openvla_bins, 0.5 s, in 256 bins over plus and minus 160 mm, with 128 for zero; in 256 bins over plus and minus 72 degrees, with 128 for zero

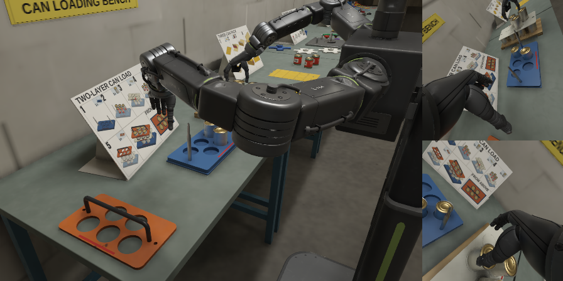R 104 -247 1231, 0 88 48, -97 -12 21, 66, tips 13 0 105, 20 79 106, 5 79 106, -8 34 55, -18 33 50. L -113 -59 819, 1 87 49, 20 47 -86, 81, tips 13 10 103, 18 -89 104, 3 -90 105, -11 -90 102, -24 -88 86. Base. Camera 587, -1 -87 -49

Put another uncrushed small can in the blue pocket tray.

136 132 148 128 128 128 210 128 128 128 128 128 128 128 128 128 128 128 128 128 128 128 128 128 128 128 128 128 255 128 128 128 128 128 128 128 128 128 128 128 128 128 128 128 128 128 128
